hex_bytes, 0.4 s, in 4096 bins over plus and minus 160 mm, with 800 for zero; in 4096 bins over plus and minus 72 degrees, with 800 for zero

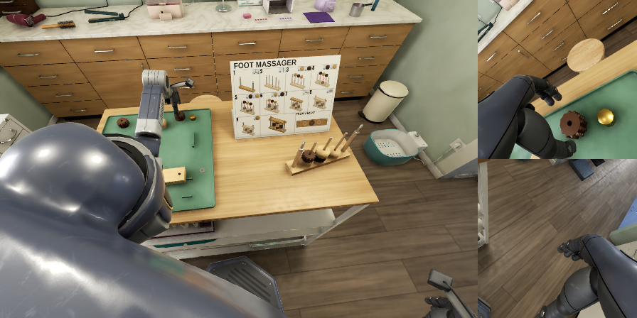R 410 558 -50, -19 98 -8, 91 21 35, 96, tips 15 -12 123, 21 106 124, 4 106 125, -13 107 122, -28 104 102. L -273 569 663, 0 100 0, 21 0 -98, 65, tips 15 -7 125, 24 -87 125, 7 -87 125, -10 -40 66, -22 -39 60. Base. Head 33 56. Camera 1497, 0 83 56, 100 0 0

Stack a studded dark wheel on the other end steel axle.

8008008008008008000008008008008008008008008008008008008008008008007FB8018E68008008005F07FE7C28007F8819800801818800800800800800800800800800800800800
